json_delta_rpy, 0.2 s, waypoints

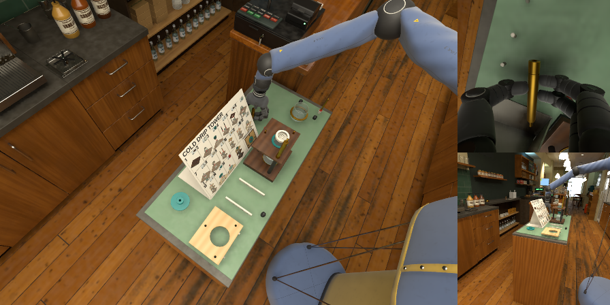R 847 -406 883, 0 1 -100, -92 -38 -1, 14, tips 0 -20 158, 15 17 160, -15 17 160. Base. Camera 583 354 1910, 21 -43 -88, -83 -56 8

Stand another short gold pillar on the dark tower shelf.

{"arm": {"position": {"x": -2.9, "y": -22.6, "z": 13.0}, "rotation": {"roll": -0.3, "pitch": 0.3, "yaw": -0.1}, "grip": 0.00, "thumb": {"thumb_x": 0.0, "thumb_y": 2.9, "thumb_z": -1.6}, "index": {"index_x": 0.0, "index_y": -3.2, "index_z": -1.1}, "middle": {"middle_x": 0.0, "middle_y": -2.9, "middle_z": -1.3}}, "base": {"forward": 0.0, "left": -0.2, "turn_left": 0.0}}
